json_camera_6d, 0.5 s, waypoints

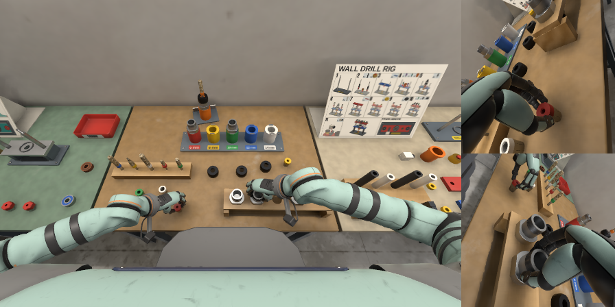R 88 137 596, 0 53 85, -86 -42 27, 27, tips 13 19 104, 20 58 105, 5 59 105. L -183 184 634, 0 53 85, -71 60 -37, 19, tips 13 -23 104, 20 -53 105, 5 -55 105. Base. Head 0 56. Camera 1473, 0 -53 -85
{"right": {"position": [0.088, 0.137, 0.596], "rotation": [-0.502, 0.733, -0.460, -0.865, -0.425, 0.267], "gripper": 0.027, "thumb": [0.013, 0.019, 0.104], "index": [0.020, 0.058, 0.105], "middle": [0.005, 0.059, 0.105]}, "left": {"position": [-0.183, 0.184, 0.634], "rotation": [0.708, 0.598, -0.376, -0.706, 0.601, -0.373], "gripper": 0.019, "thumb": [0.013, -0.023, 0.104], "index": [0.020, -0.053, 0.105], "middle": [0.005, -0.055, 0.105]}, "base": [0.000, 0.000, 0.000], "head": [0.000, 0.979]}

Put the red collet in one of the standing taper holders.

{"right": {"position": [0.088, 0.112, 0.562], "rotation": [-0.502, 0.733, -0.459, -0.865, -0.425, 0.267], "gripper": 0.012, "thumb": [0.015, 0.046, 0.095], "index": [0.019, 0.043, 0.101], "middle": [0.005, 0.045, 0.100]}, "left": {"position": [-0.181, 0.145, 0.612], "rotation": [0.708, 0.598, -0.376, -0.706, 0.602, -0.373], "gripper": 0.003, "thumb": [0.015, -0.039, 0.099], "index": [0.019, -0.045, 0.103], "middle": [0.005, -0.047, 0.102]}, "base": [0.000, 0.000, 0.000], "head": [-0.001, 0.979]}
